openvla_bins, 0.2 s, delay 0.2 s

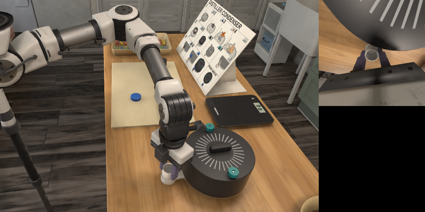R 27 180 722, -5 78 63, 67 49 -56, 34. Base. Camera 632, 5 -77 -63

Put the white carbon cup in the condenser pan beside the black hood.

128 128 128 128 128 128 119 128 128 128
